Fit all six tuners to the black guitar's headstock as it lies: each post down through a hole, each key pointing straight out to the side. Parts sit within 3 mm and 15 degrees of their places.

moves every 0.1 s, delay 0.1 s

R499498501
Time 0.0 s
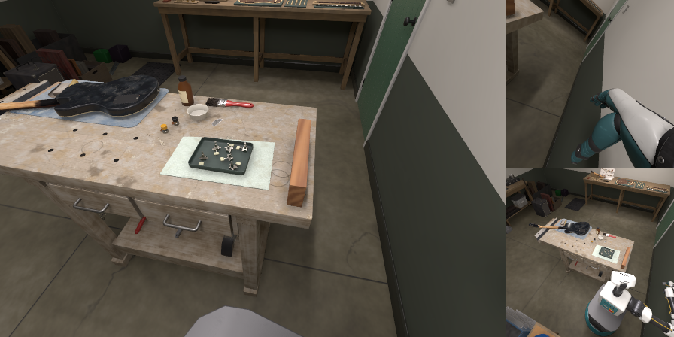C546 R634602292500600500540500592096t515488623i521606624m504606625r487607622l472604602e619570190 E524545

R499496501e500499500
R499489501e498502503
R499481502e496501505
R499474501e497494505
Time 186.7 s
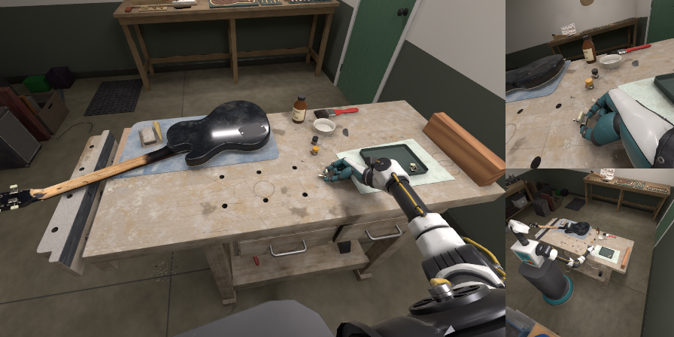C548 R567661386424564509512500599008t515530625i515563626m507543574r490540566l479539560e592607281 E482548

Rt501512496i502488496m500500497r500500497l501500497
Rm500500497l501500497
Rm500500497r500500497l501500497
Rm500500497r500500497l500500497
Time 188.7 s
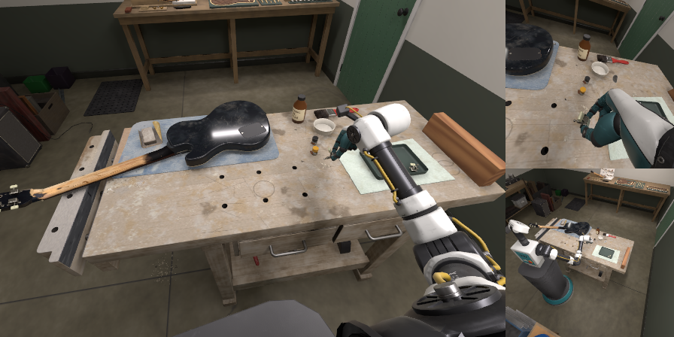C548 R566630384476596489526518595007t515532624i515562625m507545563r490543556l478541551e582608291 E482548

R490489497486502472500
R489492496485502472500
R490496496485503472500
R491497496485503472500
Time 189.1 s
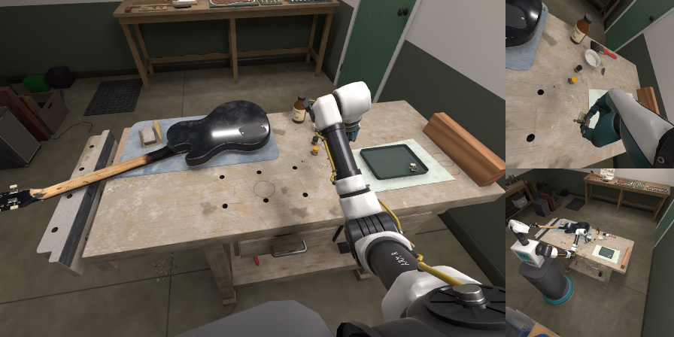C548 R565626382512595470539523589007t515532624i515562625m507545563r490543556l478541551e554611304 E482548

R492499497486502474500
R492500498487501477500
R494501499490501480500
R496499499492501484500t502513496i502487496
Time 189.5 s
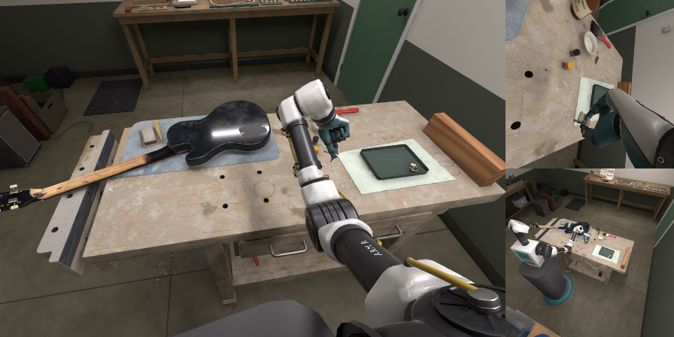C548 R564626381540579454550523583007t515532624i515562625m507545563r490543556l478541551e538607308 E482548

R497499499495500491500t502511497i502489497
Rt501506499i501494499
hold
hold
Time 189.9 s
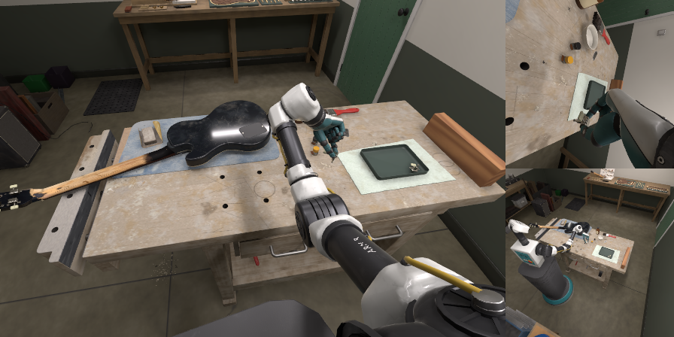C548 R564626381546574451552523582008t516531624i516563625m507545563r490543556l478541551e535606309 E482548

Ri501493498
hold
hold
hold
R500499498
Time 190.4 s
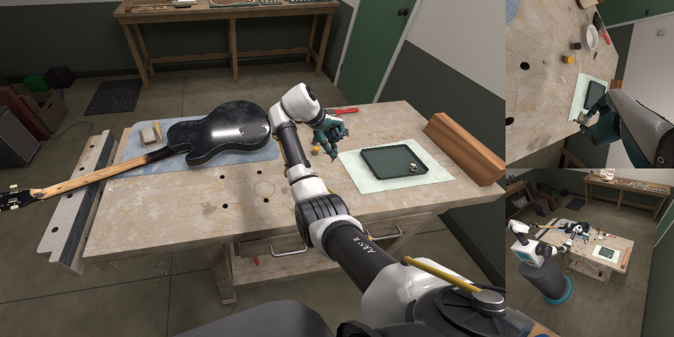C548 R563626381546574451552523582008t516531624i516562625m507545563r490543556l478541551e535606309 E482548

hold
R500498499
hold
hold
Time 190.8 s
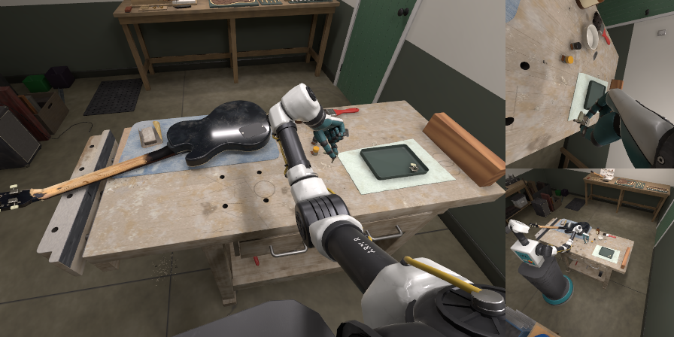C548 R564626381546574451552523582008t516531624i516562625m507545563r490543556l478541551e535606309 E482548

B500501500
B500505499
B501512497
B502519496
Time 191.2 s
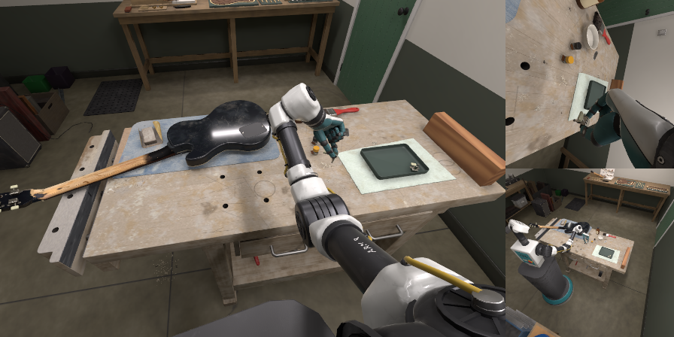C548 R563626381546574451552523582008t516531624i516562625m507545563r490543556l478541551e533606309 E482548

B502526495
B502532493
B502538492
B503542491
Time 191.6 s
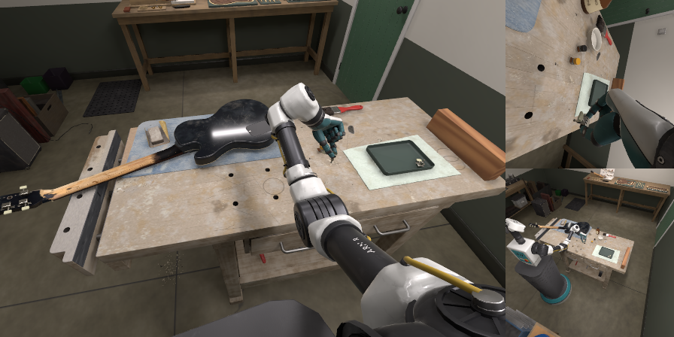C548 R563626381546574451552523582008t516531624i516562625m507545563r490543556l478541551e534606309 E482548

B504547490
B504553489
B504557488
B505561487
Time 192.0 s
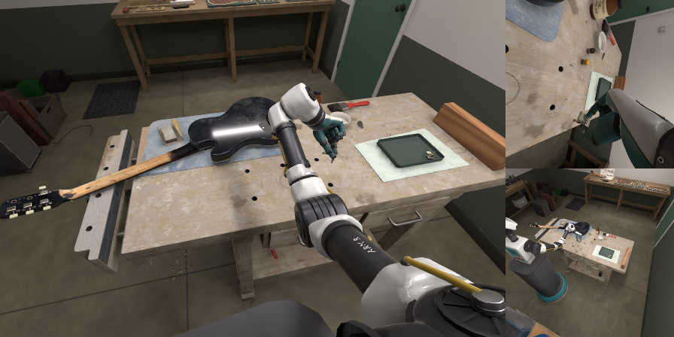C548 R563626381546574451552523582008t516531624i516562625m507545563r490543556l478541551e534606309 E482548

B505564487
B505567486
B505569485
B506570485
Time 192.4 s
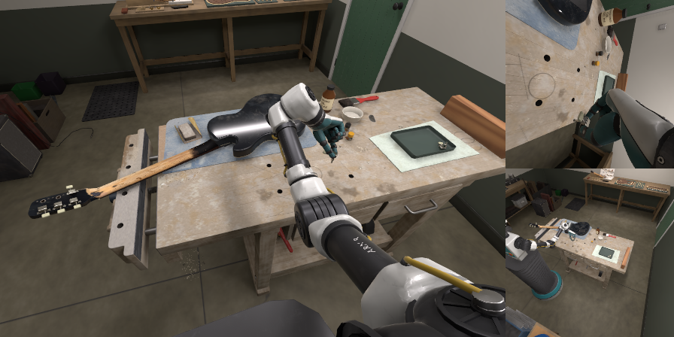C548 R563626381546574451552523582008t516531624i516562625m507545563r490543556l478541551e535606309 E482548

B506570485
B505572485
B505571485
B506571485
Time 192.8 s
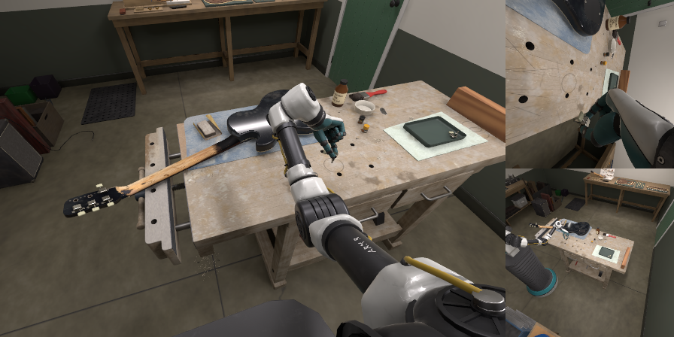C548 R564626381546574451552523582008t516531624i516562625m507545563r490543556l478541551e535606309 E482548

B506569485
B505568486
B505565487
B505560487
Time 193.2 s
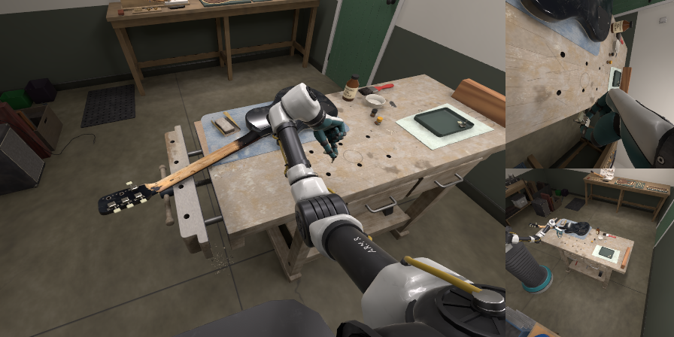C548 R564626381546574451552523582008t516531624i516562625m507545563r490543556l478541551e536606310 E482548

B504558488
B503553489
B503549489
B503544491
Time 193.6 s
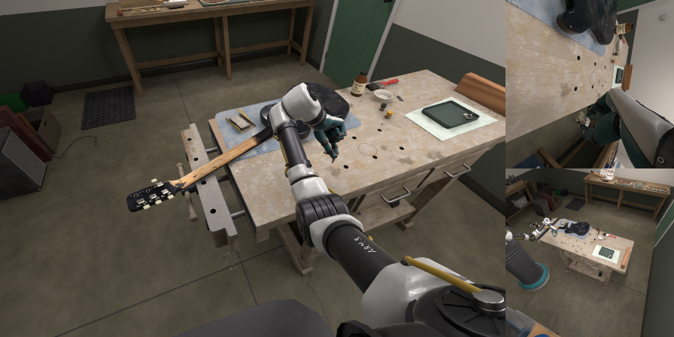C548 R564626381546574451552523582008t516531624i516562625m507545563r490543556l478541551e536606310 E482548

B503539492
B503533493
B502527494
B501520496
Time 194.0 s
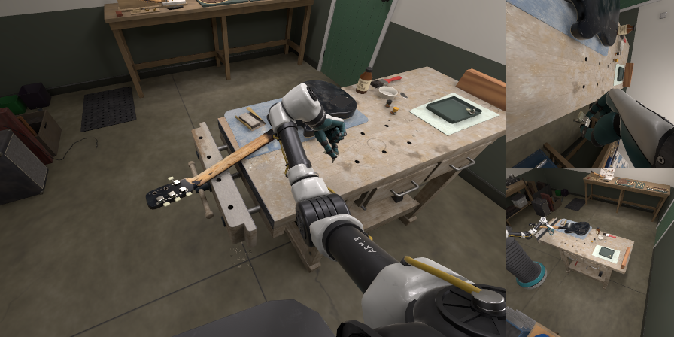C548 R564626381546574451552523582008t516531624i516562625m507545563r490543556l478541551e537606310 E482548

B501514497
B501507498
B500503499
B501505499
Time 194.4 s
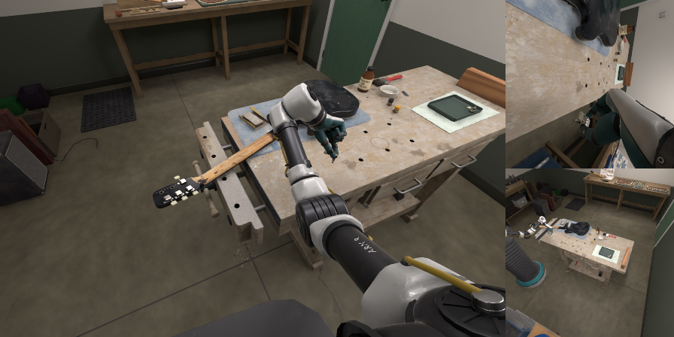C548 R564626381546574451552523582008t516531624i516562625m507545563r490543556l478541551e537606310 E482548

Rt499507498m499500501r500500501 B503511498
B504518496
B505525495
B507530493
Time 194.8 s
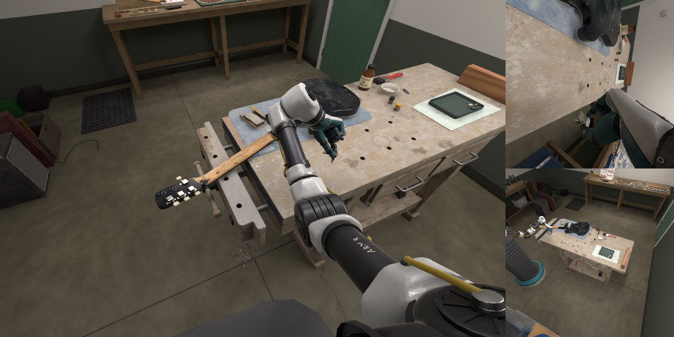C548 R562626381546574451552523582008t515531624i516563625m506545564r490543557l478541551e533606309 E482548

B508536492
B509541491
B511546489
B512551488
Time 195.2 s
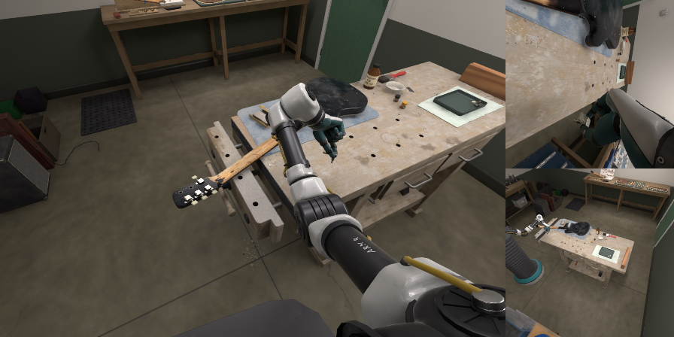C548 R563626381546574451552523582008t515531624i516563625m506545564r490543557l478541551e534606309 E482548

B513555488
Rt502506498 B514560487
B514562486
B515565485
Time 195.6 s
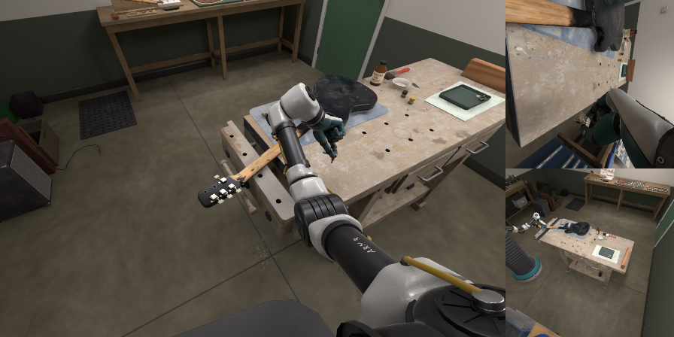C548 R563626381546574451552523582008t515531624i516563625m506545564r490543557l478541551e537606310 E482548

B516566485
B516568485
B516569485
B516570484
